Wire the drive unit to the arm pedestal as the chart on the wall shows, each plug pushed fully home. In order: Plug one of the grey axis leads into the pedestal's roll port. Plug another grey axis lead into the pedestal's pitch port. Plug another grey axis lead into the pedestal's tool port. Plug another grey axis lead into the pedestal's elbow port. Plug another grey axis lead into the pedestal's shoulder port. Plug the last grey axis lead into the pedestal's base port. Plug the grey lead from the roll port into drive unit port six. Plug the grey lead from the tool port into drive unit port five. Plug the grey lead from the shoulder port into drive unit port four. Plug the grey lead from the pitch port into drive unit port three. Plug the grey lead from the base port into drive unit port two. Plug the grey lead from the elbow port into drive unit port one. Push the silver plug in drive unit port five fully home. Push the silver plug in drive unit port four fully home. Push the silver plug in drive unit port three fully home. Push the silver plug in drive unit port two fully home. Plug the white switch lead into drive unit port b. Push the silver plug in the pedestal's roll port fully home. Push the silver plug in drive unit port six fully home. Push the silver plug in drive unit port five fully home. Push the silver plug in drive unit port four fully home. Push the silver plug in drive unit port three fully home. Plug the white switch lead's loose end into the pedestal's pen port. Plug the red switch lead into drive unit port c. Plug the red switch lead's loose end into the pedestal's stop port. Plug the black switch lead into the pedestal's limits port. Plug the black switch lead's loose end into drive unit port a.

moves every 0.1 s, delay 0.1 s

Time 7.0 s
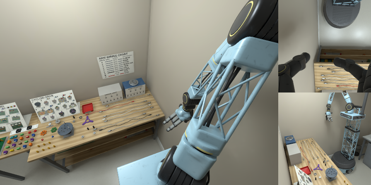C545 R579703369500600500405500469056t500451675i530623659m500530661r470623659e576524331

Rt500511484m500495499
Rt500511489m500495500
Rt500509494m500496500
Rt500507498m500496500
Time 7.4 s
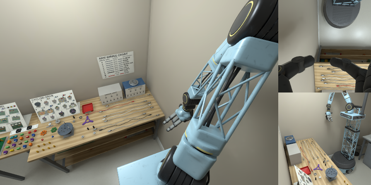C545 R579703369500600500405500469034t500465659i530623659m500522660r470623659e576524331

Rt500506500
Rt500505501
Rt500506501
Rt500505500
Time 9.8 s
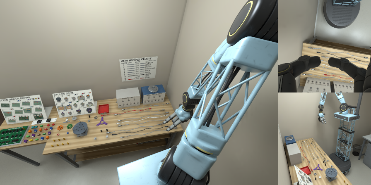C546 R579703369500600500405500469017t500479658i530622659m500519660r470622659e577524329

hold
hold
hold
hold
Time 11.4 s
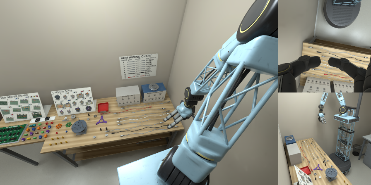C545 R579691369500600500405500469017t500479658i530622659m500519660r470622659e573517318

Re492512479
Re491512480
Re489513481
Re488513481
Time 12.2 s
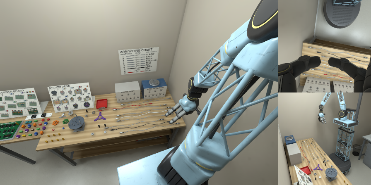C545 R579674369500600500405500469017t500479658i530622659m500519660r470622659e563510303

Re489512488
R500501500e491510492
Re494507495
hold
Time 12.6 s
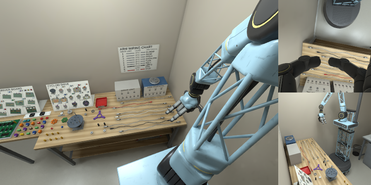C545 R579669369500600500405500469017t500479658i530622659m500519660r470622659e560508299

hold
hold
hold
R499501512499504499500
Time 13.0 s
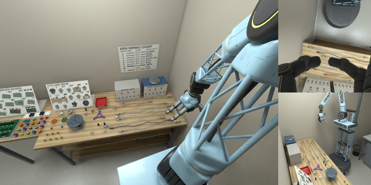C545 R579668369500600500405500469017t500479658i530622659m500519660r470622659e559508298

R499500525499510498500
R498500540498515497500
R498500547498517497500
R497500551498519497500
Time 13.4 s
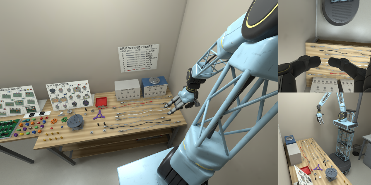C545 R578668381502600498401502484017t500479658i530622659m500519660r470622659e562510305

R497500552498520497500
R497500553498520496500
R497500552498519496500
R497501552499519496500
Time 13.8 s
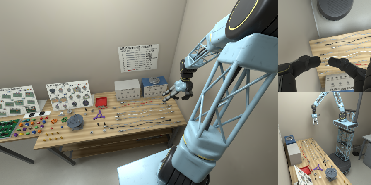C545 R577668402506600493401507512017t500479658i530622659m500519660r470622659e566517321

R497503552499519496500
R497508551498519496500
R497515549498519497500
R498524545499519497500
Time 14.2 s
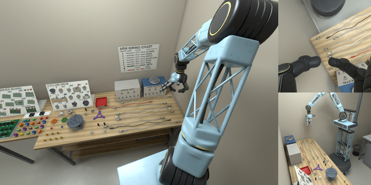C545 R576672425508599487410513541017t500479658i530622659m500519660r470622659e567529344

R498531540499519496500
R498539533498519496500e498538543
R498544527498520496500
R500548520499520496500
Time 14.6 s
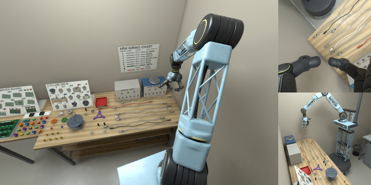C545 R575684438509598482423518561017t500479658i530622659m500519660r470622659e566539358

R499549516499519496500
R499550512499519497500
R500551510499519497500
R500551508499519497500
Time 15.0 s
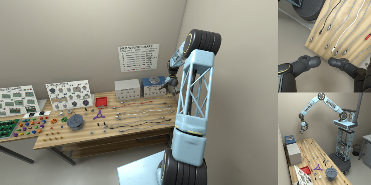C546 R575706444508597476447524581017t500479658i530622659m500519660r470622659e563559376

R500551506499519496500
R499552506499519496500
R500552506498519497500
R501551505498520497500
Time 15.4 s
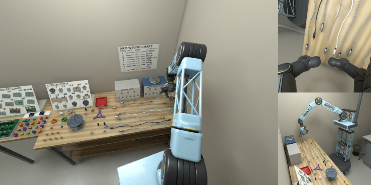C545 R575727447506596471472529591017t500479658i530622659m500519660r470622659e562577387

R501550505499518497500
R500546504500512498500
R499540504
R500531503
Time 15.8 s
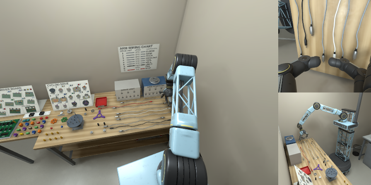C546 R574746448503595468490532594017t500479658i530622659m500519660r470622659e561594393

R500523502
R500512501
hold
hold
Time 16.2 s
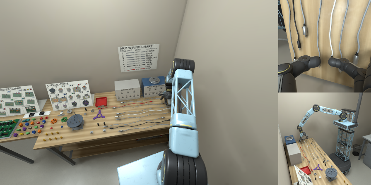C546 R574752449503595469490531594017t500479658i530622659m500519660r470622659e561599394

hold
hold
R499507502
R499515503
R500521500
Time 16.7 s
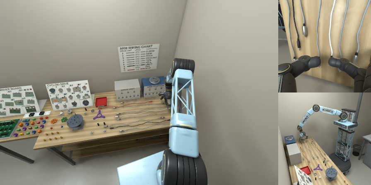C545 R574754450503595469490531595017t500479658i530622659m500519660r470622659e561601395

R501520495
R502513486
R503505479
R504500479
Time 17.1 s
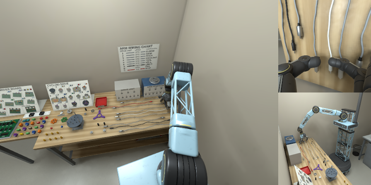C545 R575761447503595469490531594017t500479658i530622659m500519660r470622659e562605396

R503498483
R501495492r500503497e503491497
R500490500e502491497
R500483502e501489497
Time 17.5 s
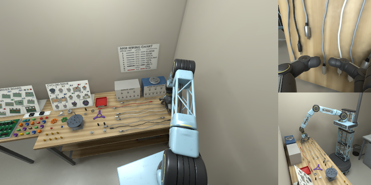C546 R576760441503595470490531595017t500479658i530622659m500519660r470622659e563599394

R500479501r500505496e500485496
R500485500e500489497
Rr500503497e499496499
R500500500
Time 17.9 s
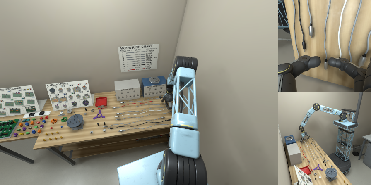C545 R576753442503595470490531595017t500479658i530622659m500519660r470625657e563594393

hold
hold
hold
R497500510505502499500
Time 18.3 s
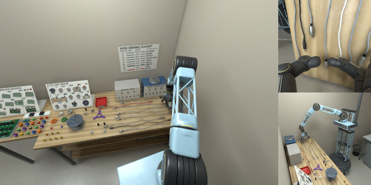C545 R576753442503595469490531595017t500479658i530622659m500519660r470625657e563594393

R495499521510503498500
R492498531515503498500
R491500536517503497500
R490503538518503497500
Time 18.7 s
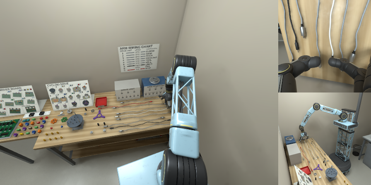C545 R574753449504598480493520598017t500479658i530622659m500519660r470625657e561592393

R490508537519504497500
R492516529519504498500
R494524519517503498500
R497525510511502498500
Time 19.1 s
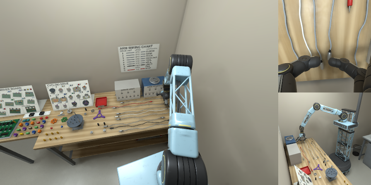C545 R570756464507600505499495600017t500479658i530622659m500519660r470625657e555592394

R498520506506501499500
R499511503
hold
hold
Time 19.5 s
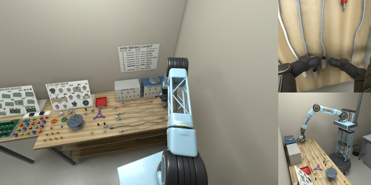C546 R570764467509599514501486599017t500479658i530622659m500519660r470625657e553598395

hold
hold
R500504501501494500500
R499507501501489500500
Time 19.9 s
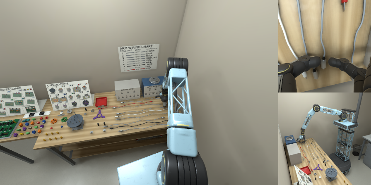C545 R570764467509599515500485599017t500479658i530622659m500519660r470625657e553597395

R499511500500488500500i500503497
R500511501500491500500i500504496
R502510500
R504507500
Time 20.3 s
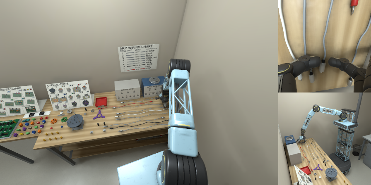C545 R569768468507598516486485598017t500479658i530621660m500519660r470625657e557600396

R503504500
hold
hold
Rt500502500i500503497m500498500
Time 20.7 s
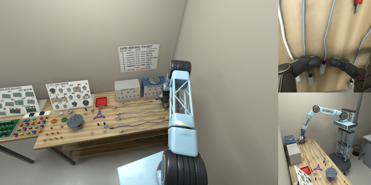C545 R570770468506598516485485598017t500479657i530621660m500519660r470625657e558602396

Rt500505500m500495500
hold
R501502500m500495500
Rt500504500m500495500
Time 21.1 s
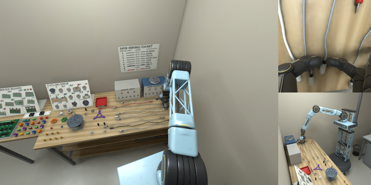C545 R570770468506599516485485598010t500482658i530620661m500515660r470625657e558602396

Rt500504500m500495500
Rm500495500
Rt500504500m500495500
Rt500504500m500495500
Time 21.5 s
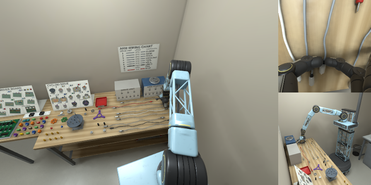C545 R570770468506598516485485598002t500484658i530620661m500509660r470625657e558602396

Rt500499500m500495500
Rt500503498m500494497r500498501
Rt500504498i500502498r500496504
Ri500501499r500495504
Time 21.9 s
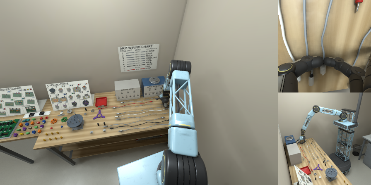C545 R570770468506598516485485598000t500484658i530620661m500507661r470624658e558602396

Rr500495504
hold
Ri500502498r500498502
hold
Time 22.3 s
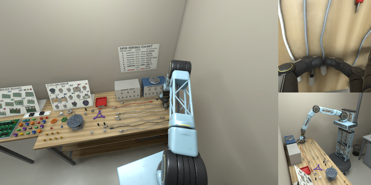C545 R570770468506598516485485598000t500485658i530618663m500507661r470618662e558602396

hold
R500501500
R500498500
R500494500
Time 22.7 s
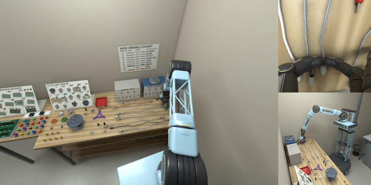C545 R570769468506598516485485598000t500485658i530616664m500507661r470618663e558602396

R500491501
R500488500t500504498i500504497m500494496
R500485500t500505498i500503497m500493496r500499500
R500485500t500505497m500492495r500499501
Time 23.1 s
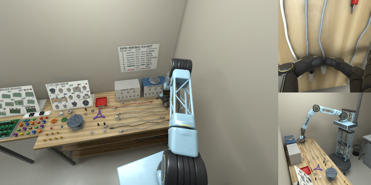C545 R570766468506598517485484598000t500485658i530617664m500507661r470618663e558599395

R500490500t500506497i500501499m500491495r500498502
Rm500490494r500497502
Rt500507497r500499500
Rt500507496i500503497m500489493r500501499
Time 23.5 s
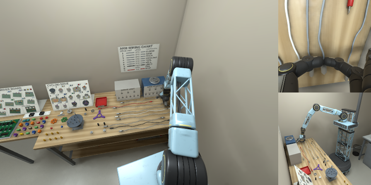C546 R570762468506598517485484598000t500486658i530615665m500507661r470614666e558596394

R500500500500499500500m500488493r500498501
R500496499500495500500t500508495i500502498m500487492r500496503
R500490499499489499500
R500485499499485499500t500509495i500504497m500486491r500496502
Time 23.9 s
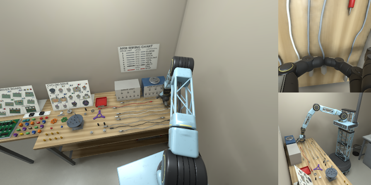C546 R570761467506598517478485596000t500486658i530612668m500507661r470612667e560594393

R498485500499482499500i500504497m500485491r500497502
R498487500499481499500t500510494m500484490r500497502
R498488499499480499500i500503498
R497488498499480499500t500511494i500502498m500483489r500498501
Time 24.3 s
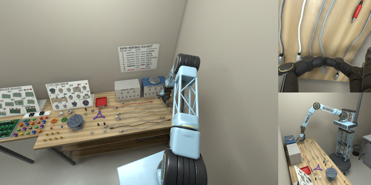C545 R570756467503599517457487589000t500486658i530613667m500507661r470609669e564591392

R495489497499481498500t500511493m500482488r500498501
R492492496499481499500r500498501
R490495496499481499500t500512493i500496503m500481487r500498501
R490499496499481499500i500493504m500480487r500498502
